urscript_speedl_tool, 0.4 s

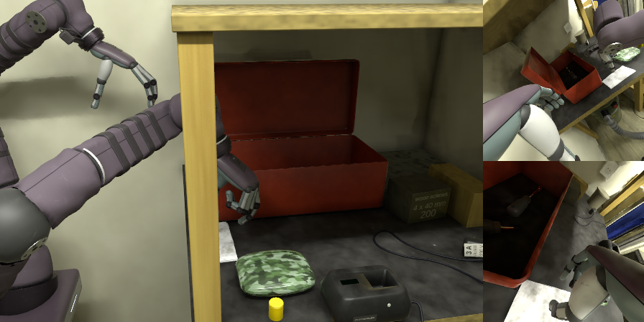R -28 433 743, -21 98 0, 97 21 -10, 24, tips 15 14 139, 15 70 140, 7 35 80, -9 32 70, -22 32 62. L -295 240 961, 0 100 0, -99 0 -16, 114, tips 15 24 137, 21 -109 141, 4 -109 141, -13 -110 136, -28 -111 118. Camera 493, 0 38 92, 100 0 0

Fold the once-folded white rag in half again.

speedl(in_tool([-0.022, -0.038, 0.002, -0.21, 0.09, 0.66]), a=5) # right
rq_move(203) # right
set_thumb([0.000, 0.000, 0.000]) # right
set_index([0.000, 0.000, 0.000]) # right
set_middle([0.000, 0.000, 0.000]) # right
set_ring([0.000, 0.000, 0.000]) # right
set_little([0.000, 0.000, 0.000]) # right
speedl(in_tool([0.000, -0.001, 0.000, 0.00, 0.00, 0.00]), a=5) # left
rq_move(0) # left
set_thumb([0.000, 0.000, 0.000]) # left
set_index([0.000, 0.000, 0.000]) # left
set_middle([0.000, 0.000, 0.000]) # left
set_ring([0.000, 0.000, 0.000]) # left
set_little([0.000, 0.000, 0.000]) # left
